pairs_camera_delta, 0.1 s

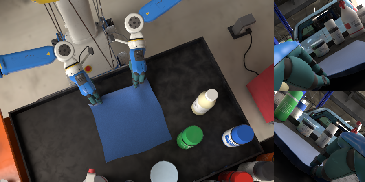R -146 40 1104, 32 64 70, 36 60 -72, 0, tips 14 40 125, 23 49 125, 6 43 67. L -4 -27 1100, -7 74 67, -31 -65 69, 0, tips 15 -38 125, 17 -52 126, 6 -45 62. Base. Camera 2013, 1 -28 -96

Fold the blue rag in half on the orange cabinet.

R: position x=+0 y=+0 z=+0 thumb thumb_x=+2 thumb_y=+16 thumb_z=-5 index index_x=-3 index_y=-14 index_z=-6 middle middle_x=+0 middle_y=+0 middle_z=-3 | L: position x=+0 y=+0 z=+0 thumb thumb_x=+2 thumb_y=-19 thumb_z=-7 index index_x=+3 index_y=+15 index_z=-5 middle middle_x=+0 middle_y=+1 middle_z=+1
